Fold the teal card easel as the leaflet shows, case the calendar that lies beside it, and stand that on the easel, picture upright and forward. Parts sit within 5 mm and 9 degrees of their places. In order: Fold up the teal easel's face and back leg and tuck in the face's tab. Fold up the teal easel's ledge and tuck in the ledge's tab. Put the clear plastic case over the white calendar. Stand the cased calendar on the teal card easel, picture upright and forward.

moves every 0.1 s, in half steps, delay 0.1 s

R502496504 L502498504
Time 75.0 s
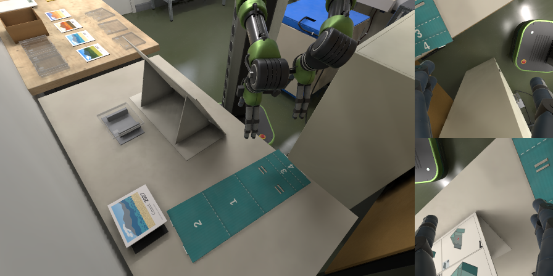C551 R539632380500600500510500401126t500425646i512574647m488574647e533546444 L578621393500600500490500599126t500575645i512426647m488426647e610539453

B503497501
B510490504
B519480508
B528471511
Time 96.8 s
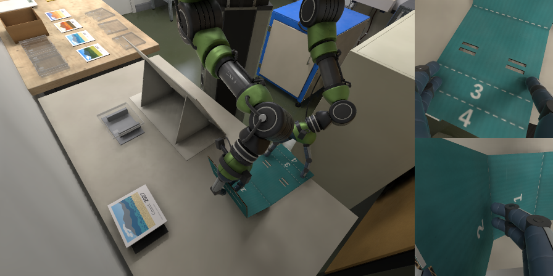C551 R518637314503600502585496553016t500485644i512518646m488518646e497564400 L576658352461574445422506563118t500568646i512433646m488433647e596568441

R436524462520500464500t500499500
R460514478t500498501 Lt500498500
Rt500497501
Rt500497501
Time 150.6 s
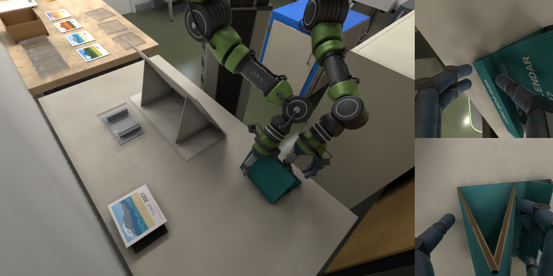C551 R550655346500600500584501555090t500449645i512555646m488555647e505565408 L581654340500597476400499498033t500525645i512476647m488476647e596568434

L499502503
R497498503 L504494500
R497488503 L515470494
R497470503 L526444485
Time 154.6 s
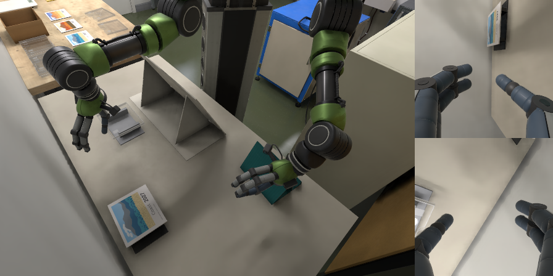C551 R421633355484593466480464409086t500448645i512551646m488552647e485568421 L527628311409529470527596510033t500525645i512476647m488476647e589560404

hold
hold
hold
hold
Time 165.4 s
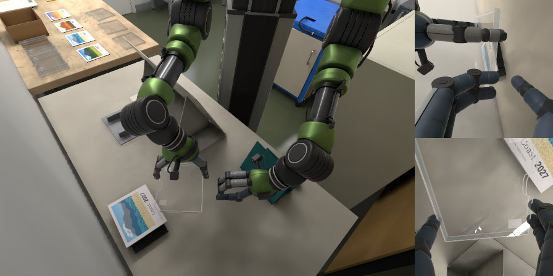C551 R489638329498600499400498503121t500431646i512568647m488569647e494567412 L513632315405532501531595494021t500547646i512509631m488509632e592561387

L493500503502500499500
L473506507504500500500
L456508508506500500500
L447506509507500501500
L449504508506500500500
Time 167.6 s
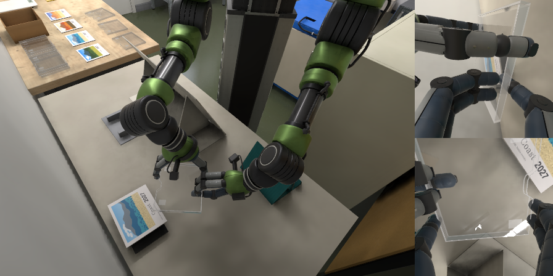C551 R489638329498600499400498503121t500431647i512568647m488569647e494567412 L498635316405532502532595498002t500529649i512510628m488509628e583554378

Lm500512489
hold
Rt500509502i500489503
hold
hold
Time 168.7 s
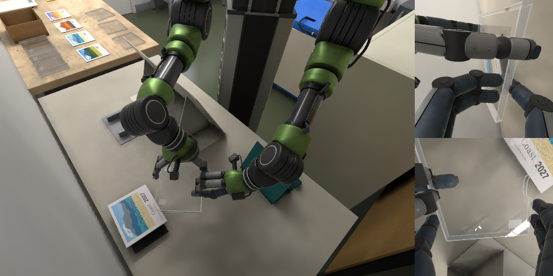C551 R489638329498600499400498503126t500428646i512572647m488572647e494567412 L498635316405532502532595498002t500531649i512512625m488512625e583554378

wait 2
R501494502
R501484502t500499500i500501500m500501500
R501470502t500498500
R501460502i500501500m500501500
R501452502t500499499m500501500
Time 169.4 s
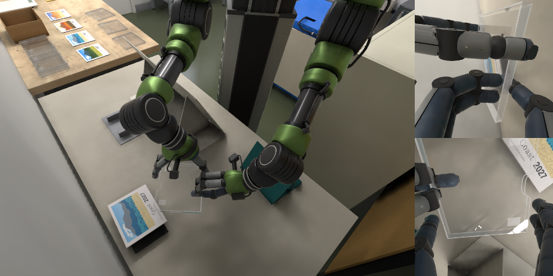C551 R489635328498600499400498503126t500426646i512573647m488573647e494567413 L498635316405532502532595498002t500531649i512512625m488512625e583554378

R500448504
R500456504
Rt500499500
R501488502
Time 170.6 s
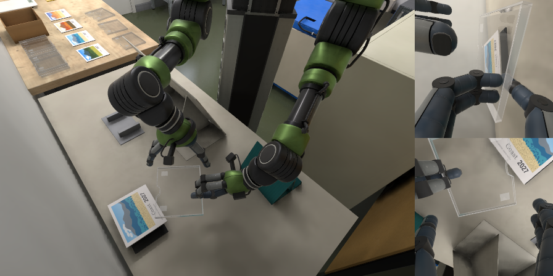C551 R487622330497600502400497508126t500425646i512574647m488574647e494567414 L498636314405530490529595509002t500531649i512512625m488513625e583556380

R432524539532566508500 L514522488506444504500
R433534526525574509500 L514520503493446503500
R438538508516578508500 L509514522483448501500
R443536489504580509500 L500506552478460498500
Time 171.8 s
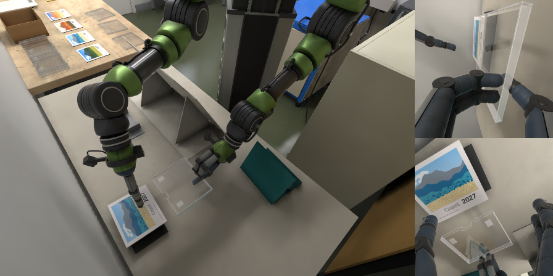C551 R456634321504600506485495599126t500425646i512574647m488574647e490567412 L497647331427531440525595519002t500531649i512513625m488513625e589565406

R461520475495558509500
R464538482500538506500
R467554483
R475560487
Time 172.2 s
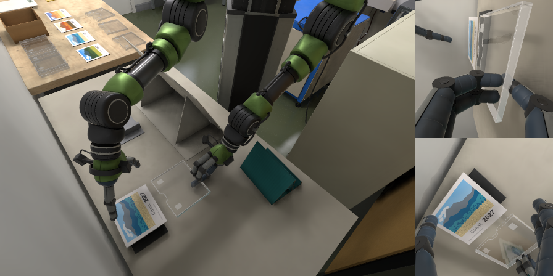C551 R449639316501600502517497599126t500425646i512574647m488574647e488566408 L497650331427531440525595519002t500531649i512513625m488513625e588565404

R485556491
R494538496
hold
hold
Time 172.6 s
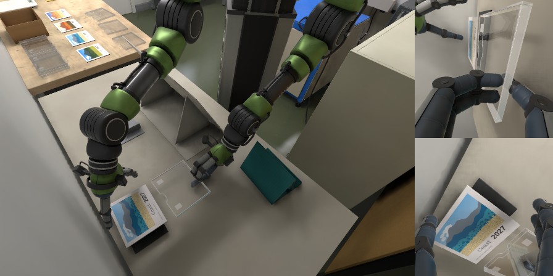C551 R446648314501600503518497598126t500425646i512574647m488574647e486565404 L497650330427532440525595519002t500531649i512513625m488513625e588565404

hold
hold
hold
R503508501 L494498496
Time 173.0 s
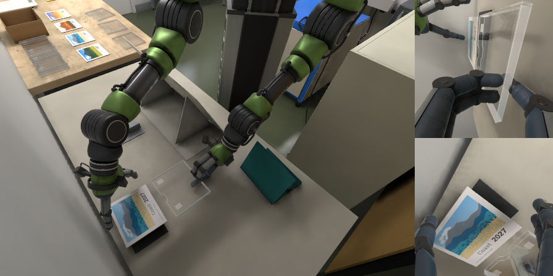C551 R446648314501600503518497598126t500425646i512574647m488574647e486565404 L497650331427532440525595519002t500531649i512513625m488513625e588565405

R503516501 L486498493
R503522501 L483498490501500502500
R503522503 L485498491
R503520503 L488500492
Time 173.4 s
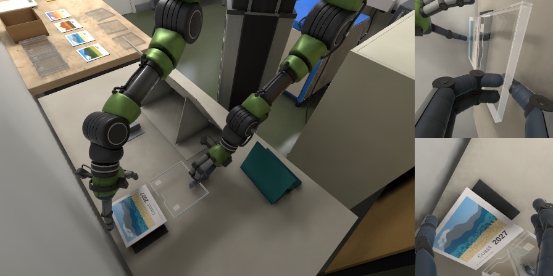C551 R447650314501600503518497598126t500425646i512574647m488574647e486564403 L495650329426531440525595519002t500531649i512513625m488513625e586564403

R503518503 L491498493500502500500
R503512503
hold
hold
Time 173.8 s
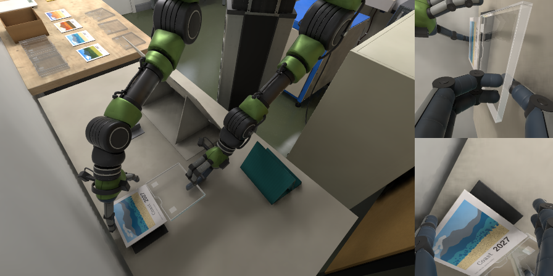C551 R447654314501600503518497598126t500425646i512574647m488574647e485564402 L493650328426531441525595519002t500531649i512513625m488513625e583563401

hold
L498496501
L496496500
R501498502 L494496496498504501500
L495496493
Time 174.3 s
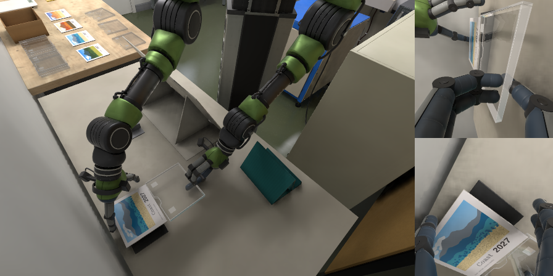C551 R447654314501600503518497598126t500425646i512574647m488574647e485564402 L492650328426532441525595519002t500531649i512513625m488513625e583563400

L496496491501506502500
L497496493501506502500
hold
hold
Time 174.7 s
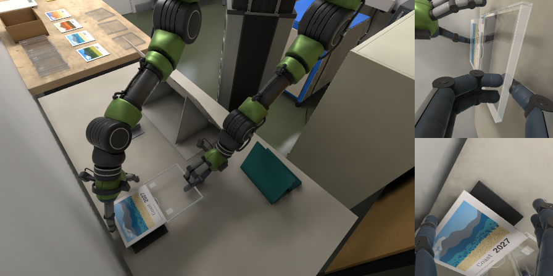C551 R447654314501600503518497598126t500425646i512574647m488574647e485564402 L491650326424531443525595518002t500531649i512513625m488513625e581562398

hold
hold
R509496505 L504498498500502500500
R515496509499502498500 L505500496
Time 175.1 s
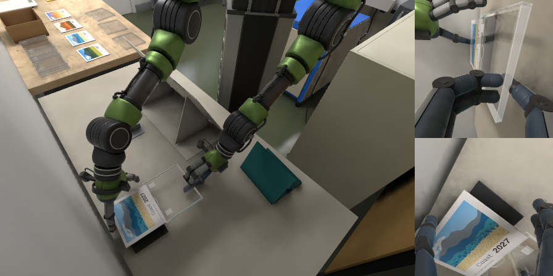C551 R447654314501600503518497598126t500425646i512574647m488574647e485564402 L491650326423531444525595518002t500531649i512513625m488513625e581561398

R524496516498502494500 L505500496500504500500
R532496519497502493500
R537496526498500490500
R540498529498500490500
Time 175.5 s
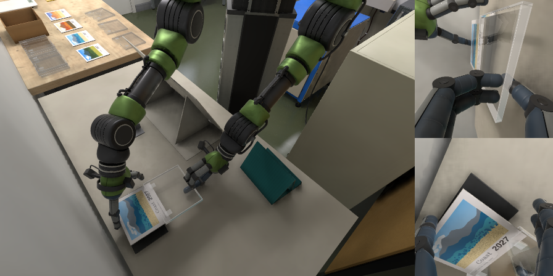C551 R450654316504600502519498598126t500425646i512574647m488574647e487565405 L491650325422531445526595518002t500531649i512513625m488513625e581561397

R541498531498500490500
R541498531498500490500 L501496502
R537488526498500490500 L500488500
R533478521 L497476499
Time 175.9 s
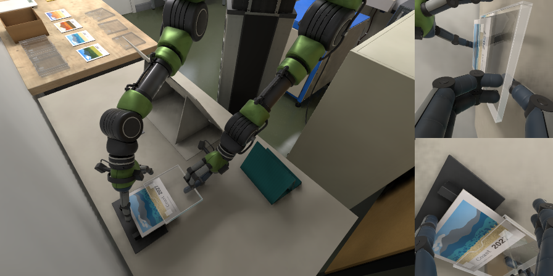C551 R457654321509600501519498598126t500425646i512574647m488574647e490566410 L491650325422531445526595518002t500531649i512513625m488513625e581561397

R527472519 L485470491
R522470517499500498500 L473466481
R517474515 L466468475498500501500
R515478511 L466474475
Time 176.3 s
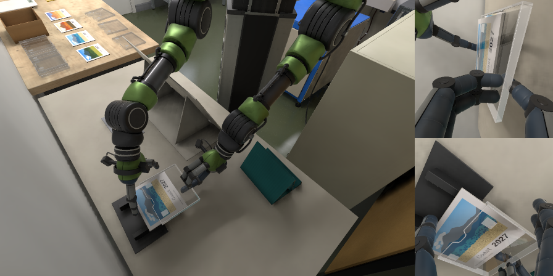C551 R461649324512599500519498598126t500425646i512574647m488574647e493567417 L488645322422531445526595518002t500532649i512513625m488513625e580561396

R512482508 L470482480
R512486508 L476484484
L486490493
hold
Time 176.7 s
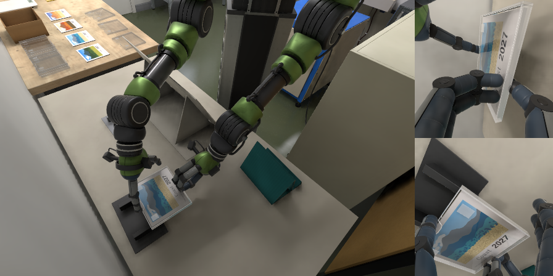C551 R463647325512599500519498598126t500424645i512574647m488574647e494568419 L483642319422531445526595517002t500532649i512513625m488513625e576558393

R503496503
hold
L500496500
Rt500502501
R501488502 L503496501
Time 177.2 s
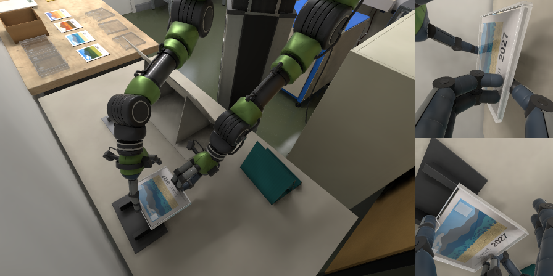C551 R463646325512599500519498598126t500423645i512574647m488574647e494568419 L483642319422531445526595517002t500532649i512513625m488513625e576558393

R497468499t500503501 L506498504
R497440497500498500500 L509498507
R500412496500494500500t500502500 L513500510
R506398489500480506500t500500499 L518498506
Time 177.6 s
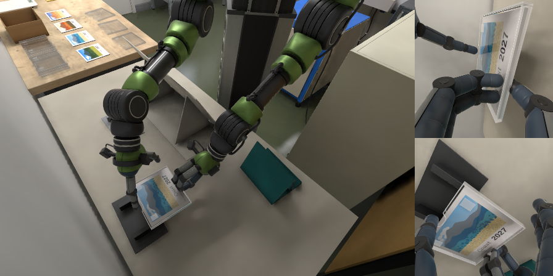C551 R462638325512599500518498598126t500426646i512574647m488574647e494568420 L484642320422531445526595517002t500532649i512513625m488513625e577559394

R510396476500456515500t500499500 L524498496498500501500
R514402462501430523500 L534494477496502502500
R516408450502408530500t500499500 L546492455493502503500
R517416443501396534500 L556486436491502504500
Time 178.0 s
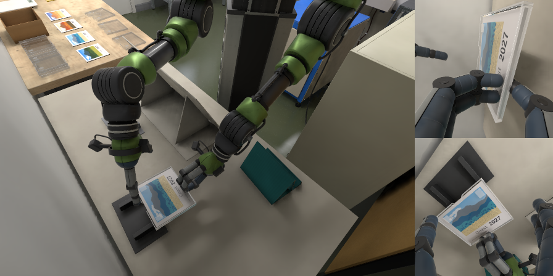C551 R464622320500600502485498599126t500425646i512574647m488574647e493567416 L489642317422530445525596515002t500532649i512513625m488513625e580560394

R520422444501392539500 L558478426487502505500
R522426448499392539500 L554464421482502510500
R525430451496392543500 L549450421478500516500
R526436454494392544500 L546438422475496519500
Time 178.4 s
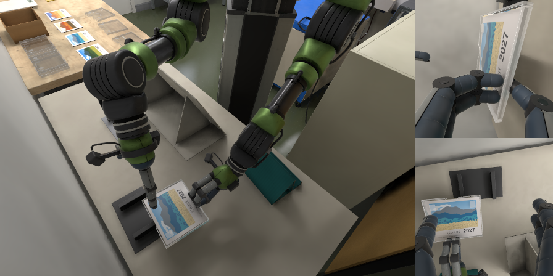C551 R467610310477597495431488571126t500425646i512574647m488574647e492566408 L497637304420521444521598507002t500532649i512513625m488513625e584560391

R528442458493394546500 L541432427474494520500
R528448462493394546500 L535428429472492520500
R528454469494394548500 L530426431471490519500
R528466480495396550500 L529426434471488519500
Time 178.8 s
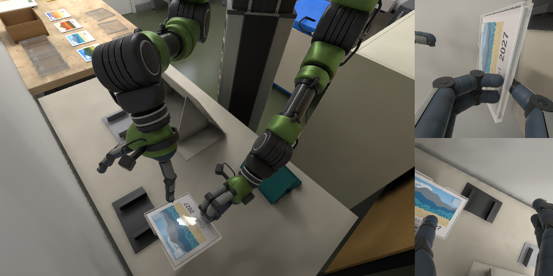C551 R471601303462588471408467521126t500425646i512574647m488574647e493566405 L504625291421503439510599492002t500532649i512513625m488513625e586560388

R528474490498396553500 L531424435473490518500
R529482501498398553500 L533430445476496516500
R529484507499398555500 L535440459483504511500
R530492516500396552500 L529456481490516508500
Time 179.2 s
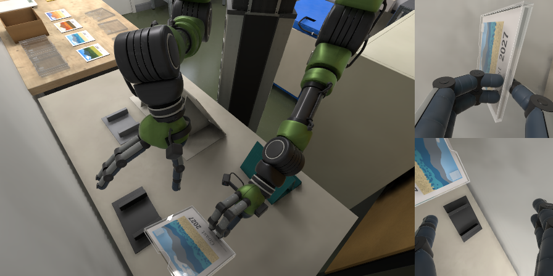C551 R475597301462575446426440470126t500425646i512574647m488574647e495567409 L509614281423488437502598479002t500532649i512513625m488513625e588559385

R532496526502396551500 L524470505496526506500
R532500534506394550500 L520480522500534504500
R532502541507394547500 L521486535502538504500
R536502544506392545500 L522488543502540504500
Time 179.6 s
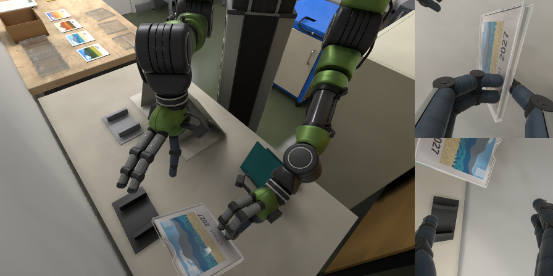C551 R480596305481567428475426437126t500425646i512574647m488574647e496568418 L512610283414485451496597478002t500532649i512513625m488513625e592559384

R539500547505392539500 L524488548502542506500
R542496550503390533500 L528484551503540507500
R545490551503388527500 L529482553501540508500
R545484551499386524500 L530482557501540508500
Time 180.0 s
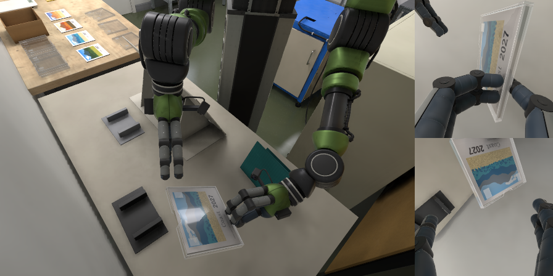C551 R487596313514567428532428439126t500425646i512574647m488574647e497568425 L516608292406483472488598481002t500532649i512513625m488513625e595560383

R542476550495386519500 L530482557501540508500
R539468547492386516500 L530482557501540508500
R539460547488384514500 L528482558501540508500
R531466539489404509500 L524486546501534508500
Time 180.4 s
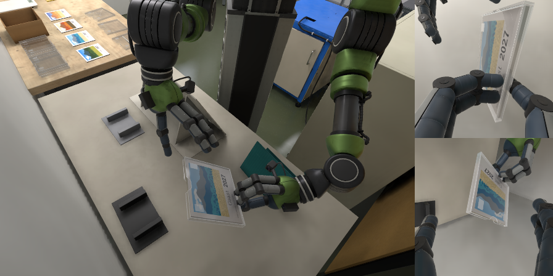C551 R495592321550568447569431476126t500425646i512574647m488574647e497568427 L521605302402479494480597486002t500532649i512513625m488513624e598559382

R520478526492440506500 L515490531
L508494514
hold
R502498504500498500500 L502498504500502500500
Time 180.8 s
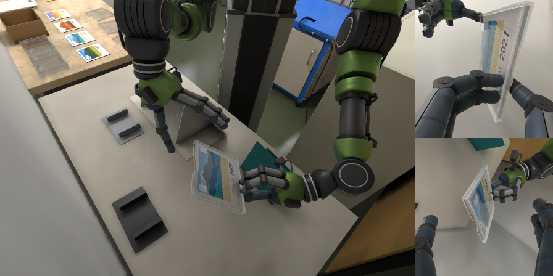C551 R497589324561568459574433498126t500425646i512574647m488574647e497568426 L522604305403477503477596488002t500532649i512513624m488513624e598559380

hold
R501498502 L501498502
Rt500503499i500498499m500500499
Rt500507501i500491502m500494501
Rt500509501i500479505m500479505
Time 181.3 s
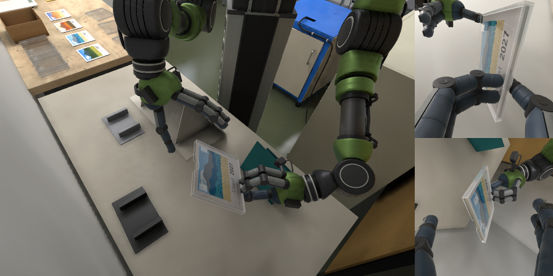C551 R497589324561568459574433498126t500427645i512572647m488573647e497568426 L522604305403477503477597488002t500532649i512513624m488513624e598558380

Rt500512501i500479504m500479505
Rt500512501i500479503m500479504
Rt500512500i500479501m500479502
Rt500512499i500479500m500479501
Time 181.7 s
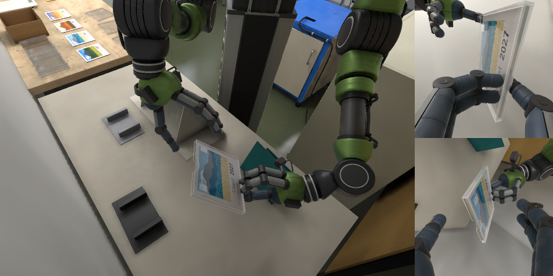C551 R497589324561568459574433498092t500441647i512548651m488550652e497568426 L522604305403477503477597488002t500532649i512513624m488513624e598558380

Rt500511499i500479499m500479500
Rt500507499i500479497m500479498
Ri500480495m500479496
Ri500480494m500480495
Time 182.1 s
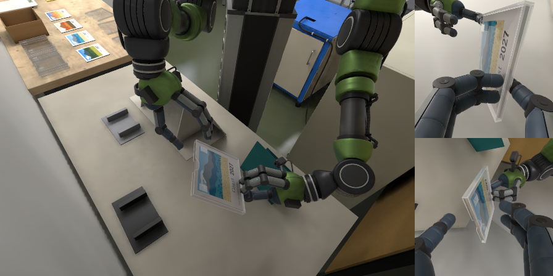C551 R497589324561568459574433498055t500452646i512523650m488525652e497568426 L522604305403477503477597488002t500532649i512513624m488513624e598558380

Ri500481493m500480494
Ri500482492m500483493
Ri500486492m500487494
Ri500490493m500492494
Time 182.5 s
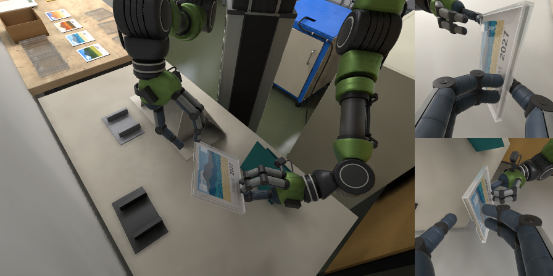C551 R497589324561568459574433498031t500453646i512500641m488502644e497568426 L522604305403477503477597488002t500532649i512513624m488513624e598558380

R507504501i500493494m500494495
R517514499497500499500i500495494m500496495
R526524496497502497500i500497495m500496495
R533526491i500498497m500496495
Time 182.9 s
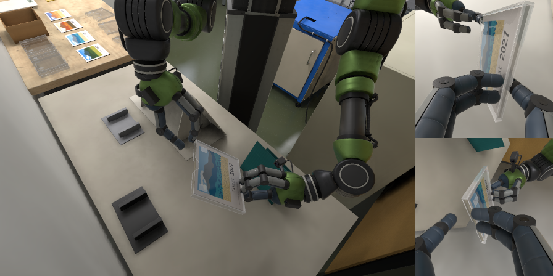C551 R499590324561568459574432498023t500453646i512492633m488495638e498568427 L522604305403477503477597488002t500532649i512513624m488513624e598558380

R534524488m500497495
R533522486m500497496
R530520488
R525518487
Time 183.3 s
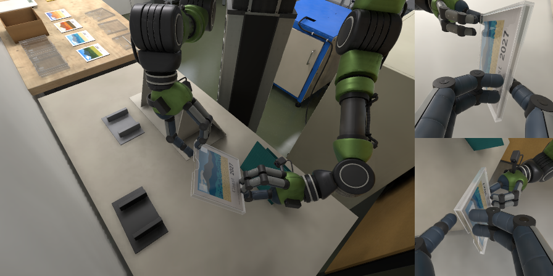C551 R504595322561567458573432498021t500453646i512490631m488491632e497568428 L522604305403477503477597488002t500532649i512513624m488513624e598558380

R517512493m500500499
R509508496
hold
hold
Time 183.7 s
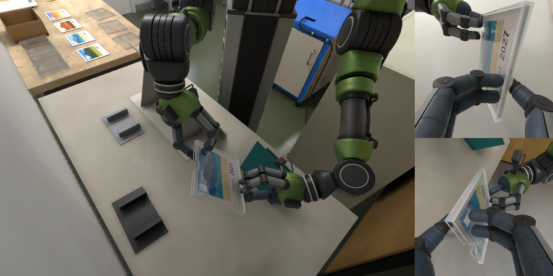C551 R507597320561567458573432498020t500453646i512490631m488490631e497568427 L522604305403477503477597488002t500532649i512513624m488513624e598558380

R501498502
hold
Rt500510500i500496495m500496495
Rt500521501
Rt500518502m500497496
Rt500517500i500499498
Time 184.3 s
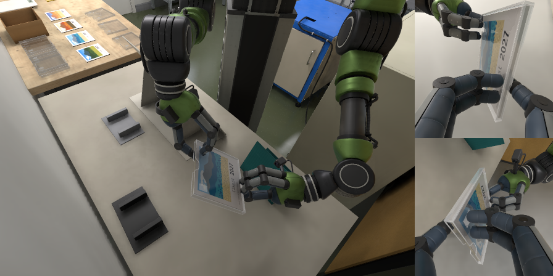C551 R507597320561567457573432498005t500466646i512487628m488487627e497568427 L522604305403477503477597488002t500532649i512513624m488513624e598558380

Rt500518500i500499498
Rt500520498i500497496m500497497
Ri500495494m500495496
Ri500491491m500491493
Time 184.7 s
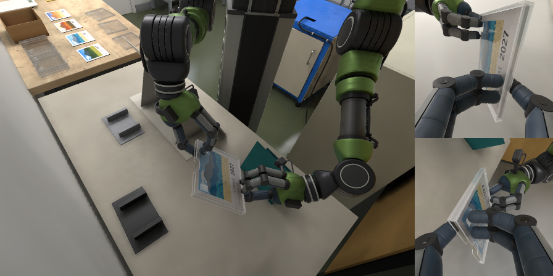C551 R507597320561567457573432498002t500471649i512491629m488491629e497568427 L523604305403477503477597488002t500532649i512513624m488513624e598558380

Ri500488488m500488490
hold
hold
Lt500491499i500500501m500500501
Lt500499500i500501500m500501500
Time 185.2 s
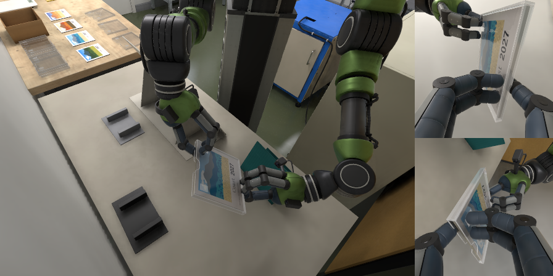C551 R507597320561567457573432498002t500469650i512488625m488488627e497568427 L523604305403477503477597488002t500532649i512513624m488513624e598558380

Lt500502499i500499500m500499500
Lt500503499i500498500m500498500
Lt500503499i500496501m500496501
Lt500504498i500486509m500486509
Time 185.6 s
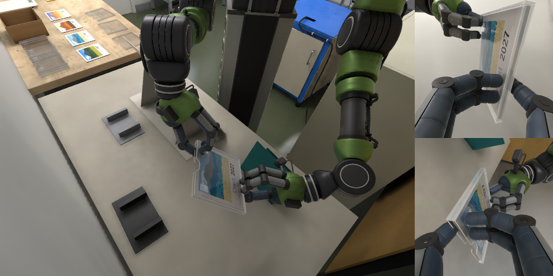C551 R507597320561567457573432498002t500469650i512487624m488488627e497568427 L522604305403477503477597488006t500535649i512512624m488512624e598558380

Lt500506497i500472515m500471516
Lt500509498i500463518m500463518
Lt500506499i500468512m500467513
Lt500502499i500473507m500474507
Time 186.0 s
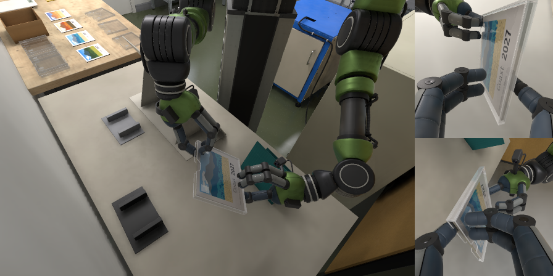C551 R507597320561567458573432498002t500469650i512487624m488488626e497568427 L522604305403477503477597488043t500542646i512482642m488482642e598558380

Li500483503m500483503
Li500489502
Lm500495500
hold
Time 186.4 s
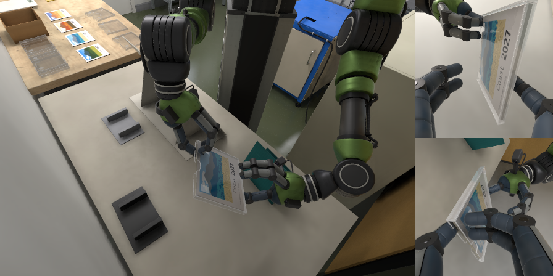C551 R507597320561567458573432498001t500469650i512487624m488487626e497568427 L522604305403477503477597488065t500543646i512461646m488461647e598558380

L505500502
L516506502i500499500m500499500
R499496503 L532514500
R497494503 L549526497
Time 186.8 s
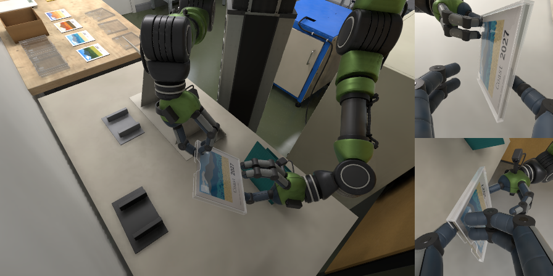C551 R507597320561567458573432498001t500469650i512487624m488487626e497568427 L524605305403477503477597488066t500543645i512460647m488459646e599558379

R496492506 L555514475496498502500
R498490510500498504500 L552482444490494502500
R517492521497492514500 L550448412486490502500
R551496539496484526500 L549424395483488501500
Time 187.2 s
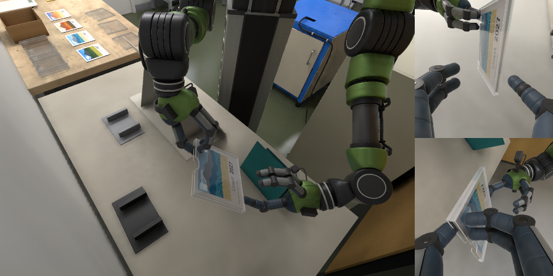C551 R507596321560568458575434499001t500469650i512487624m488487626e497568428 L533604298403476501476596484066t500543645i512459647m488459646e601555372

R583500554496476536500 L552412392483486501500
R603500561494472544500 L555406393481486501500
R613502563493470546500 L548422413484488502500
R616504564493470546500 L530448446
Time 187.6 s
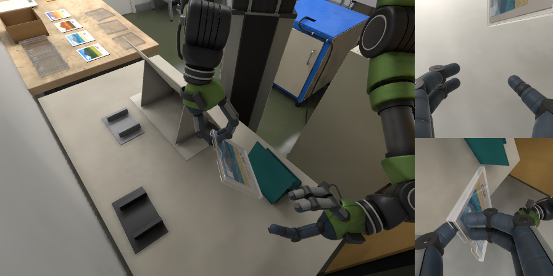C551 R522596331548580464587453513002t500468650i512487624m488487626e495568435 L542590280403475497477593472066t500543645i512459647m488459646e604550364

R614508565493470546500
R613510563494470544500
R614516565494470544500
R616520566495472541500
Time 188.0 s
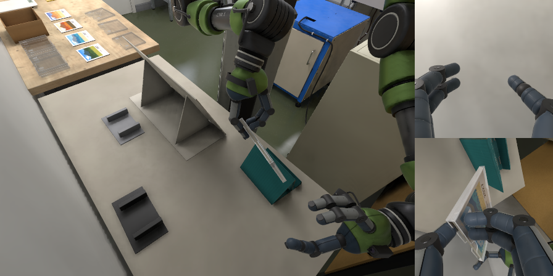C551 R538598340533588467593475527002t500468650i512487624m488487626e492567435 L544588276403475496477593470066t500543645i512459647m488459646e605548362

R614526565495474539500
R606534562496476536500
R591544551497480529500
R571556540497484523500
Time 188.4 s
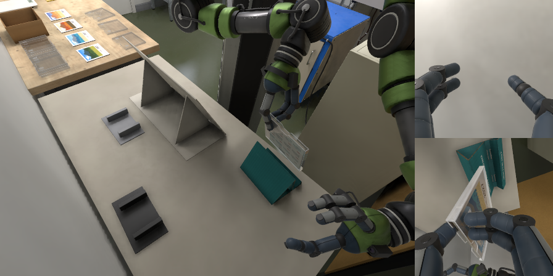C551 R557604352515593467591500542002t500468650i512487624m488487626e496568427 L544588276403475496477593470066t500543645i512459647m488459646e605548363

R548570526498490516500
R526580515498494510500 L499498503
R512588508498496505500
R504590505499498503500
